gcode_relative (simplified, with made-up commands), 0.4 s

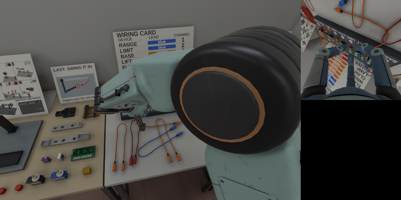R 478 121 113, 41 -56 -72, 50 80 -34, 26, tips 0 -21 147, 18 11 147, -18 11 147. Base. Camera 63 195 598, 68 -13 -72, -19 -98 0

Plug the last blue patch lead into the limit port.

G91 G1 X-37.6 Y-26.4 Z-23.1 A-12.4 B17.2 C11.0 S25.8
